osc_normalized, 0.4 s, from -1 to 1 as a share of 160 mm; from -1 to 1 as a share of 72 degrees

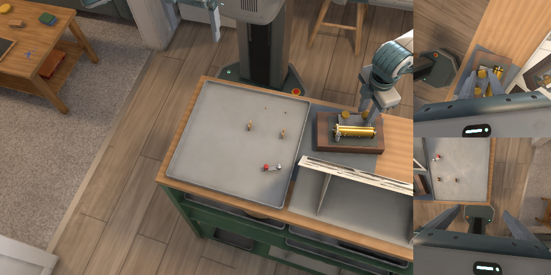R 442 11 1185, 0 0 -100, 0 -100 0, 128. L 386 533 943, 0 0 -100, 75 67 0, 34. Camera 1069 470 1955, -37 -31 -87, -43 89 -14

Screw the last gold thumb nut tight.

[0.000, 0.000, 0.000, 0.000, 0.000, 0.000, -1.00, 0.002, 0.002, -0.001, 0.000, 0.000, 0.000, 0.62]
